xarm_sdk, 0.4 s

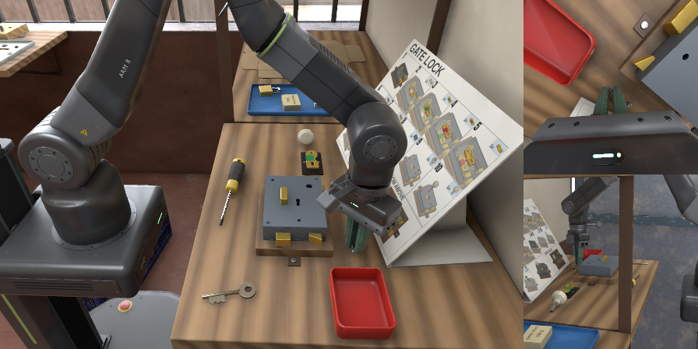R 578 -75 24, 0 0 -100, -69 72 0, 9. Camera 436 -558 537, -4 80 -60, 100 4 -1
arm.set_servo_cartesian([577.9, -75.4, 23.8, -180.0, 0.1, -136.0])
arm.set_gripper_position(70)

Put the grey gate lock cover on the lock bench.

arm.set_servo_cartesian([578.6, -75.7, 23.3, -179.9, 0.2, -135.9])
arm.set_gripper_position(186)
